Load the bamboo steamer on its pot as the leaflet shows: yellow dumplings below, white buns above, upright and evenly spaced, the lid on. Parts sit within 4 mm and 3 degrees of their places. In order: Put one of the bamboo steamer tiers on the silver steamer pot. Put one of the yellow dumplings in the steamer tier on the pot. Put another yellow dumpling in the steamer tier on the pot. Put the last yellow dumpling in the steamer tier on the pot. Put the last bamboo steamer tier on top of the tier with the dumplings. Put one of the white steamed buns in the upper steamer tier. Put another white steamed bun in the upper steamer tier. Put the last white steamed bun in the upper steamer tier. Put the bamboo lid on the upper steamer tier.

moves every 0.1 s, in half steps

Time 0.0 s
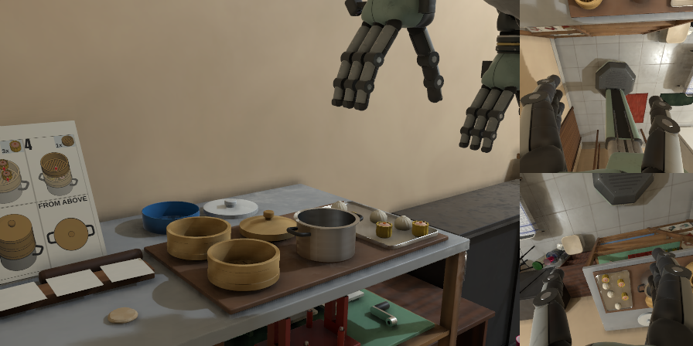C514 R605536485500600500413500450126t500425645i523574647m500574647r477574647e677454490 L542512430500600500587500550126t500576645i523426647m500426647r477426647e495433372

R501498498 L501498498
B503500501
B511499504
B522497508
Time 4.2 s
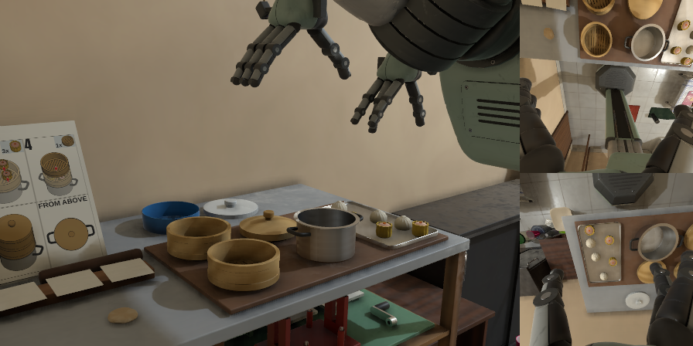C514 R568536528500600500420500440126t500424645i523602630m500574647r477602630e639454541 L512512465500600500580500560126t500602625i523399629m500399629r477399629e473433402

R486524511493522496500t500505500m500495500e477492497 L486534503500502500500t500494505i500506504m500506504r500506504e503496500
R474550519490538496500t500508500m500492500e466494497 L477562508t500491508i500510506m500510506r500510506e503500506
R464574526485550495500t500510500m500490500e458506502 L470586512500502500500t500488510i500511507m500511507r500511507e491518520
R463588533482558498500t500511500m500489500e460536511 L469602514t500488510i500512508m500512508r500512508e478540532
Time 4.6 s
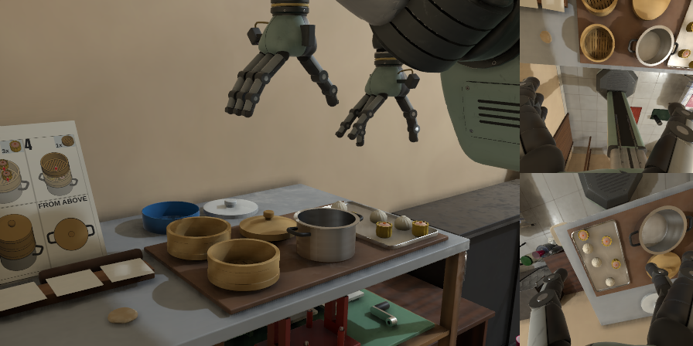C514 R563546532502600491407499464116t500432645i523602629m500566647r477602629e632454541 L508525467500600499581500559126t500596631i523407635m500407635r477407635e473434404

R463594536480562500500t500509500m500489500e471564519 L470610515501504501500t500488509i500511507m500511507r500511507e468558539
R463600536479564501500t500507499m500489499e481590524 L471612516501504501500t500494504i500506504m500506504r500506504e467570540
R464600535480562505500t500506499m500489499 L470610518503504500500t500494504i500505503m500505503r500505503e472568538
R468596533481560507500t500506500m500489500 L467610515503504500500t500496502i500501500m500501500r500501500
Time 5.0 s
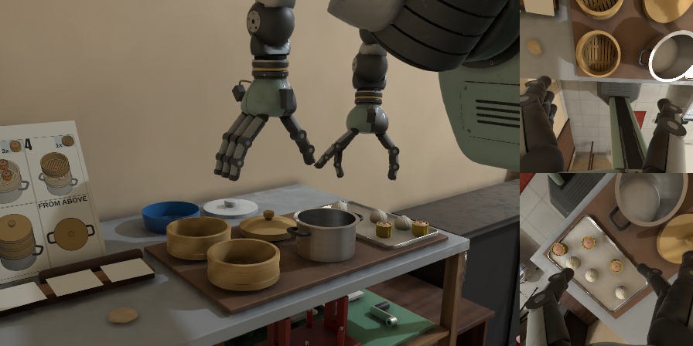C514 R554568540495597476401497510093t500441645i523602629m500552646r477602629e627470545 L500549471501600499582500557126t500586639i523417641m500417641r477417641e467447412

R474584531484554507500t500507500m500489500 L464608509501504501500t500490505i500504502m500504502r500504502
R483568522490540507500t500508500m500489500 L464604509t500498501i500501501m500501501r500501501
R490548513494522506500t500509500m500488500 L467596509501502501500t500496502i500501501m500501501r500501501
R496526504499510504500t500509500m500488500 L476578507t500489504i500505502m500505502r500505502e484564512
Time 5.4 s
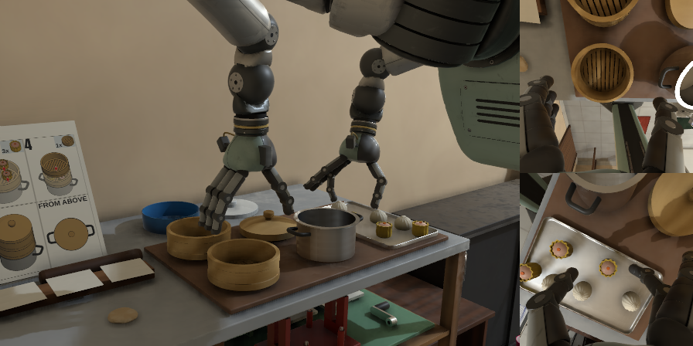C514 R550583545483594470408496539073t500449645i523602629m500540646r477602629e628483547 L493572474500600499584500555126t500581641i523419642m500419642r477419642e463461419

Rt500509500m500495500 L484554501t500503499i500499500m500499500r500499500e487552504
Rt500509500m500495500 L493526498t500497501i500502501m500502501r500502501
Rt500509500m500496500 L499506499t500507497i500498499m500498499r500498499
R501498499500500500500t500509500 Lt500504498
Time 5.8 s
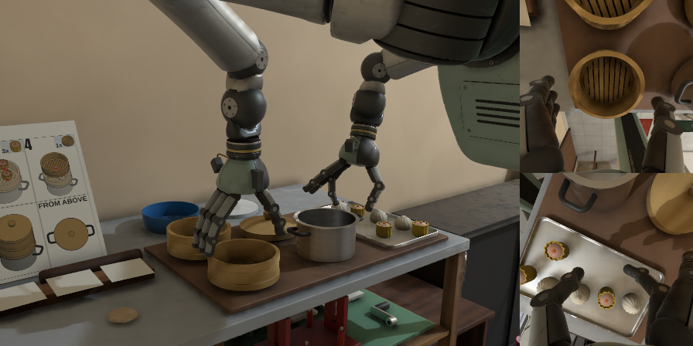C514 R549584545482594471409495540057t500458645i523602629m500533647r477602629e628484547 L490580475500600500584500555126t500578643i523420643m500420643r477420643e462468419

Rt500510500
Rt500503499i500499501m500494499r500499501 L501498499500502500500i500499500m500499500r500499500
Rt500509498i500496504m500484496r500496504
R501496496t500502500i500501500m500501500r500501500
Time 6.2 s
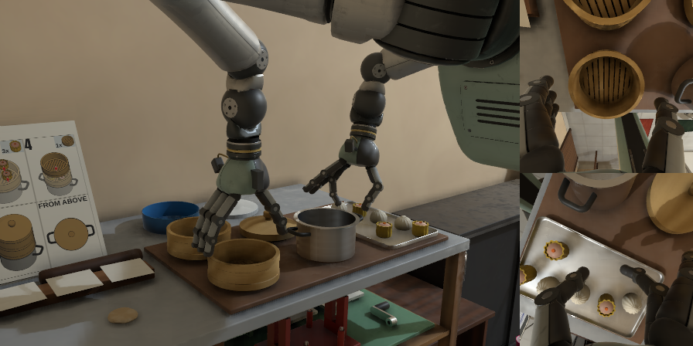C514 R549584545482594471409495540043t500465645i523602630m500526646r477602630e628484547 L490580475500600500584500554126t500582641i523419642m500419642r477419642e462468419

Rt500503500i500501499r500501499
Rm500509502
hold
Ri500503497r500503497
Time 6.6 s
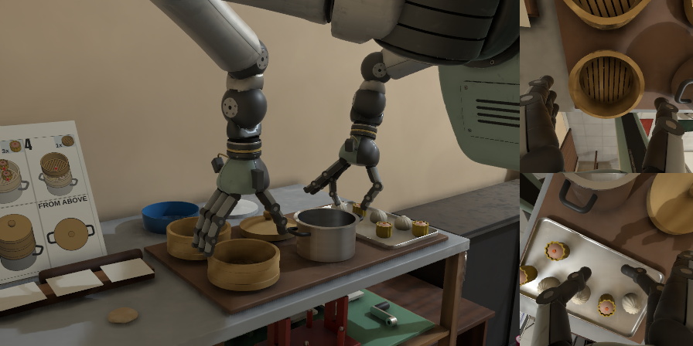C514 R549584545482594471409495540044t500468645i523600631m500530646r477600631e628484547 L490580475500600500584500554126t500582641i523419643m500419643r477419643e462468419

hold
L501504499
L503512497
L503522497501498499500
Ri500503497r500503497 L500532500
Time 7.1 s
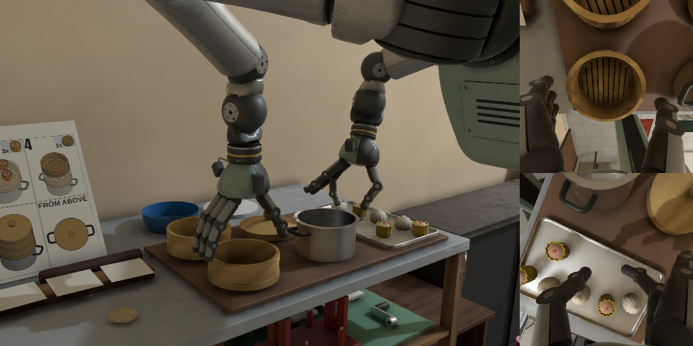C514 R549584545482594471409495540044t500468645i523601631m500530646r477601631e628484547 L491583475500600500584500554126t500582641i523419643m500419643r477419643e461470420

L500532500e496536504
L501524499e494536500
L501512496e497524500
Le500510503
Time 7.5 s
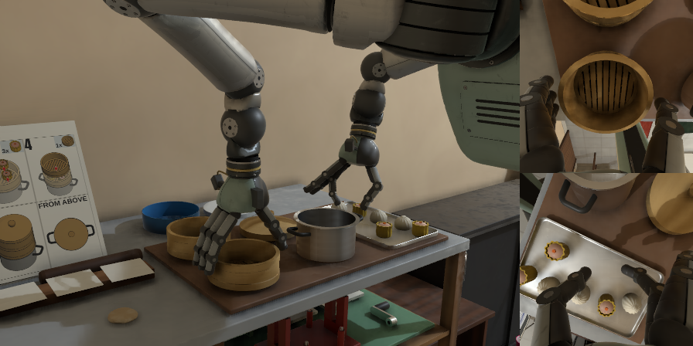C514 R549584545482594471409495540044t500468645i523600631m500530646r477600631e628484547 L491588475501600500584499555126t500582641i523419643m500419643r477419643e461476420

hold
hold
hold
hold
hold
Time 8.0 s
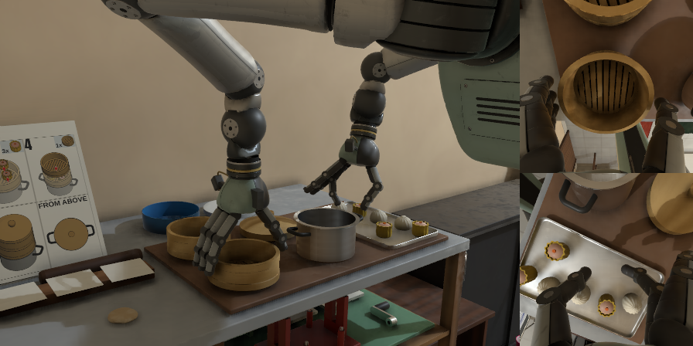C514 R549584545482594471409495540044t500468645i523600631m500530646r477600631e628484547 L491588475501600500584500555126t500582641i523419643m500419643r477419643e460476420

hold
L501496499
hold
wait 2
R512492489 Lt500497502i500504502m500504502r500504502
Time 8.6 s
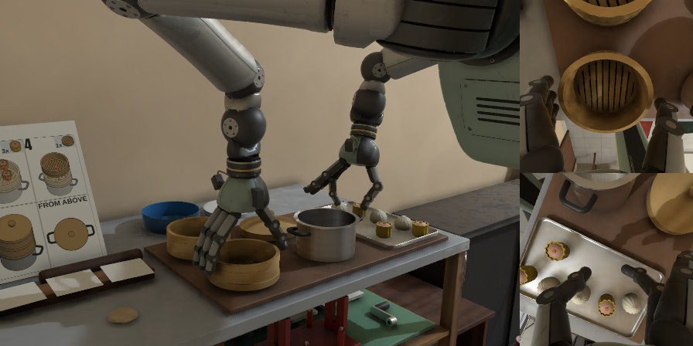C514 R549584545482594471409495540044t500468645i523600631m500530646r477600631e628484547 L491588475501600500584499555126t500582641i523419643m500419643r477419643e460476420

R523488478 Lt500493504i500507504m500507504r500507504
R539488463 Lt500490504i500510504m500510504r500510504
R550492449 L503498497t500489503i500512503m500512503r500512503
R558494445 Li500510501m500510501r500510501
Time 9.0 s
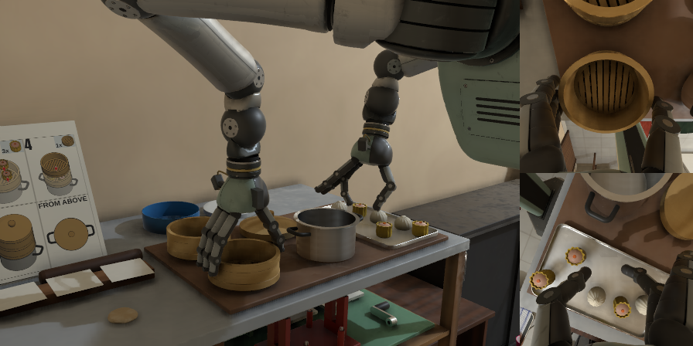C514 R557582538482594471409495540044t500468645i523600631m500530646r477600631e638484547 L491588475501600500584499555126t500574644i523428646m500428646r477428646e460476420

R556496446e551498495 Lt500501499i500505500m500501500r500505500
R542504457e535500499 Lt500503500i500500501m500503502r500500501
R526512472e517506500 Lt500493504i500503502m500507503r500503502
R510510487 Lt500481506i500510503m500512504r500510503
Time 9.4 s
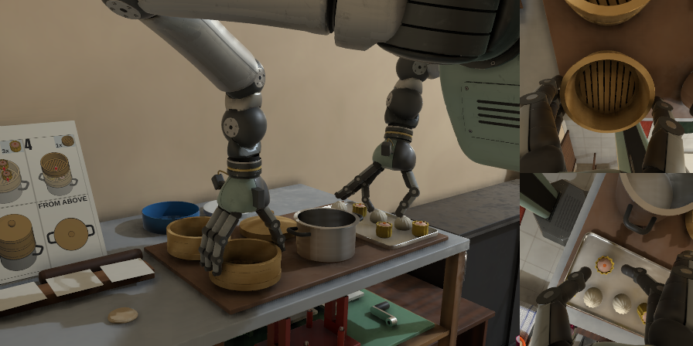C514 R566583529482594471409494540044t500468645i523600631m500530646r477600631e647484546 L491588475501600500584499555126t500576644i523432647m500430647r477432647e460476420

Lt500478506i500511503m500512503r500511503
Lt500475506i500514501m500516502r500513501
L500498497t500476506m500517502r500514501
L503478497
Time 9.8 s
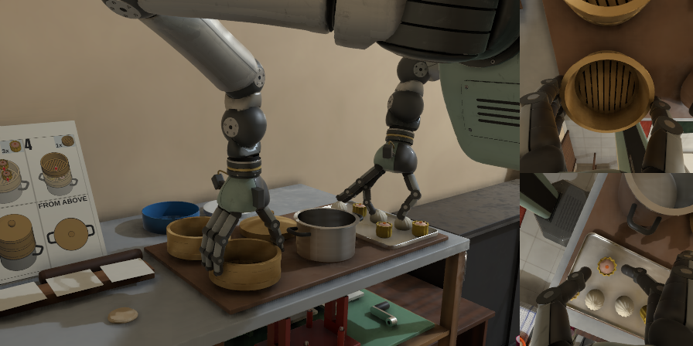C514 R566584528482594471409495540044t500468645i523600631m500530646r477600631e647484546 L491588475501600500584499555125t500574645i523435647m500431646r477435647e460476420

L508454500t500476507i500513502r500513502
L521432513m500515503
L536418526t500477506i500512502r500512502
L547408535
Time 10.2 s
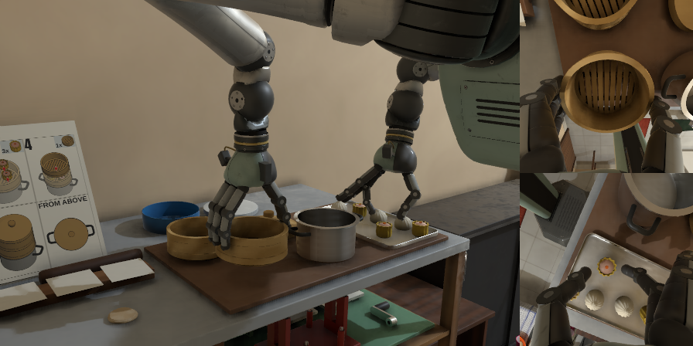C514 R566584528482594471409495540044t500468645i523600631m500530646r477600631e647484546 L495575477501600501584499555126t500574645i523435647m500431646r477435647e462469420

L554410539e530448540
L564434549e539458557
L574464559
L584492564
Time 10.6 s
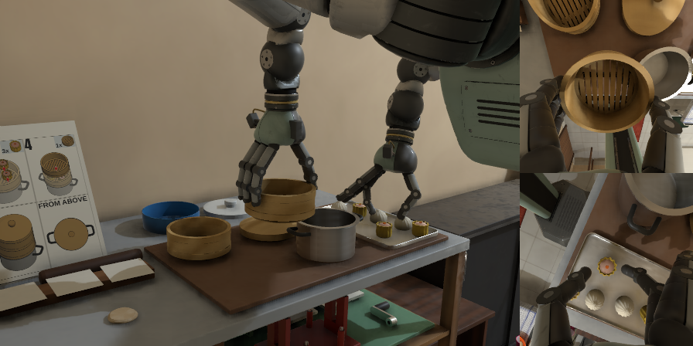C514 R566584528482594471409495540044t500468645i523600631m500530646r477600631e647484546 L507561486500600500584500555126t500574645i523435647m500431646r477435647e470460432

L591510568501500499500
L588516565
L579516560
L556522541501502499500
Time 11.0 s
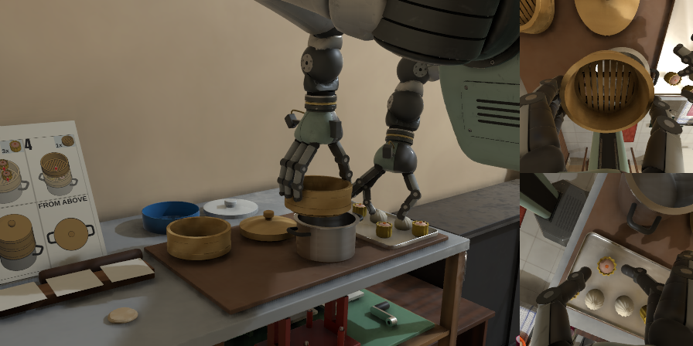C514 R566584528482594471409495540044t500468645i523600631m500530646r477600631e647484546 L528563503501600500584499555125t500574645i523435647m500431646r477435647e483463450

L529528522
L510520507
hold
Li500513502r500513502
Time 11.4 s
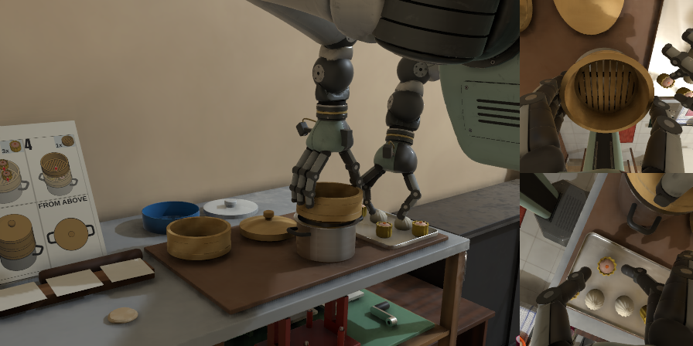C514 R566584528482594471409495540044t500468645i523600631m500530646r477600631e647484546 L532568506501600500584499554125t500574645i523435647m500431646r477435647e486467454

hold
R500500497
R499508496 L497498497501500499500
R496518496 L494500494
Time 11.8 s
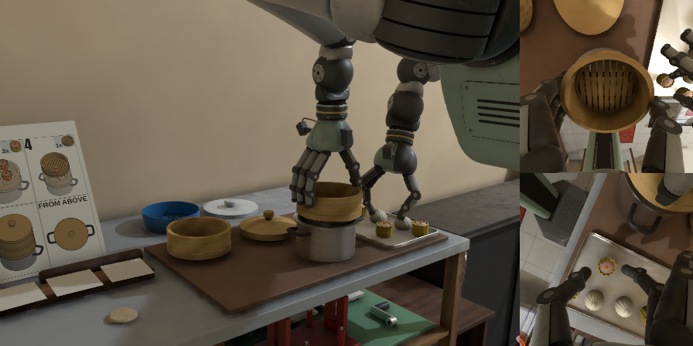C514 R566585528482594471409495540044t500468645i523600631m500530646r477600631e646485546 L532568506502600501584498554126t500574645i523435647m500431646r477435647e486467454

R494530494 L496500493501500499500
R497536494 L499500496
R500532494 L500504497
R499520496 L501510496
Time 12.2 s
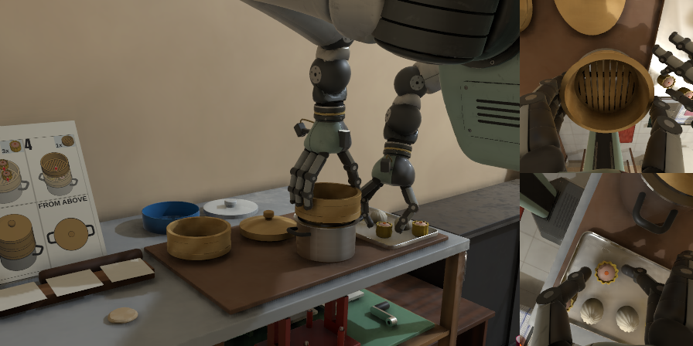C514 R565592527482594471409495540044t500468645i523600631m500530646r477600631e644489547 L531568506502600501584497554126t500574645i523435647m500431646r477435647e485467453

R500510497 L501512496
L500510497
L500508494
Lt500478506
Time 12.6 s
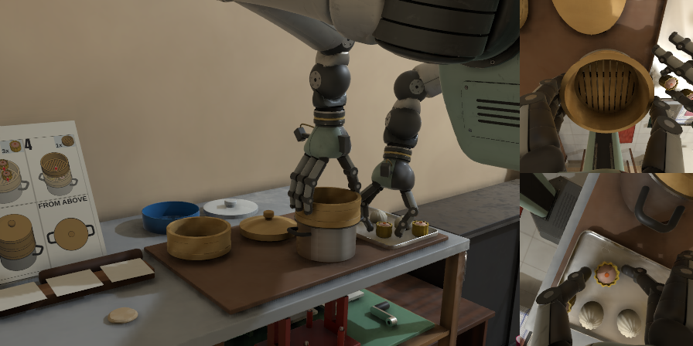C514 R565593527482594471409495540044t500468645i523600631m500530646r477600631e644490547 L531571506502600501584497554126t500574645i523435647m500431646r477435647e485469454

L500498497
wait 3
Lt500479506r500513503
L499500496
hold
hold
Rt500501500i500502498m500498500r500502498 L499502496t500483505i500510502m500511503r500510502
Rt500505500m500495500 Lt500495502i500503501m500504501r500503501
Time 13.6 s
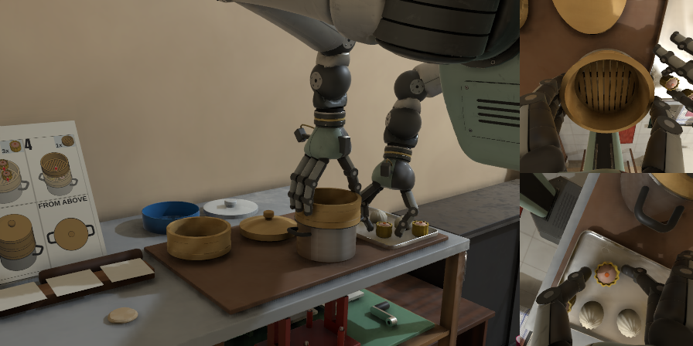C514 R565593527482594471409495540043t500468645i523600631m500529646r477600631e644490547 L531571505502600501584498554126t500575645i523435647m500431646r477435647e485469454

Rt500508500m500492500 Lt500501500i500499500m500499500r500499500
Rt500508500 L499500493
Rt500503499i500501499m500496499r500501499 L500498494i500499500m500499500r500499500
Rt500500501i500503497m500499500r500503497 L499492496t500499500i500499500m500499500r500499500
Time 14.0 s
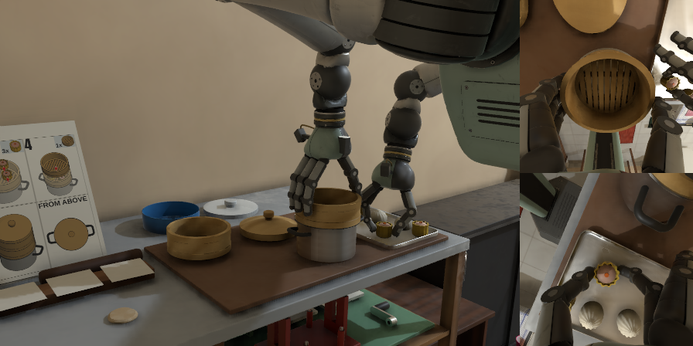C514 R565593528482594471409495540031t500474645i523599632m500524646r477599632e644490547 L531571505502600501584498554126t500578644i523433647m500430646r477434647e485469453

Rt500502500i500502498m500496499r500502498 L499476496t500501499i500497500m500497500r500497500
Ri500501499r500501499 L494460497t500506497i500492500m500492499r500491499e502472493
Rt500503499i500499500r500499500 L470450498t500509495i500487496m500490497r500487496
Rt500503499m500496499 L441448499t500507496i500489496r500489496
